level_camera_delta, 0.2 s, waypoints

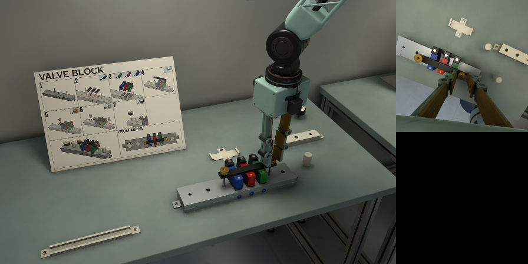R 218 717 898, 1 100 0, 82 0 57, 33. Camera 823, 1 58 81, 100 -1 0

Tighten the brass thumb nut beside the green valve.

R500500500500500500467
